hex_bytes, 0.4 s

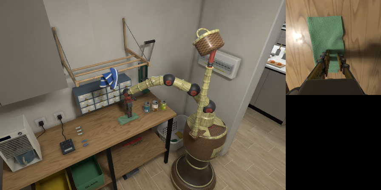R -148 1201 1366, 1 100 0, -53 1 85, 26. Camera 2130, 0 57 82, 100 0 0

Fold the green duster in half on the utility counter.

6DE89C6DD800800800CE9
